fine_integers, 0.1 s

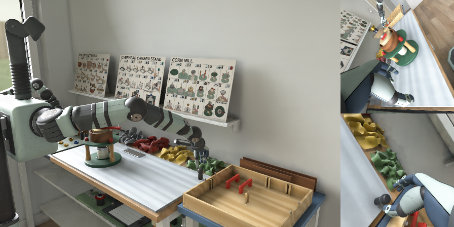R 629 -453 90, 0 0 -100, 98 22 0, 45, tips 12 10 105, 20 68 105, 5 69 105, -8 34 55. L 360 323 183, 0 1 -100, -50 87 1, 40, tips 13 -3 104, 13 -75 106, 5 -36 62, -8 -34 55. Base. Camera -375 -1211 657, 70 66 -25, 68 -73 -1
62897,-45289,9034,19657,24463,-14,4537,1230,1043,10456,2030,6806,10548,510,6874,10500,-833,3365,5550,35990,32327,18343,-8116,30315,133,4004,1285,-326,10444,1260,-7532,10567,499,-3646,6240,-815,-3373,5547,0,0,0

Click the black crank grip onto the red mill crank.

62845,-45297,8589,19653,24465,-17,4561,1236,1020,10455,2025,6746,10550,506,6812,10503,-831,3376,5495,36007,32305,18344,-8117,30318,129,3978,1286,-403,10443,1268,-7480,10565,501,-3642,6170,-813,-3385,5504,2,-5,1
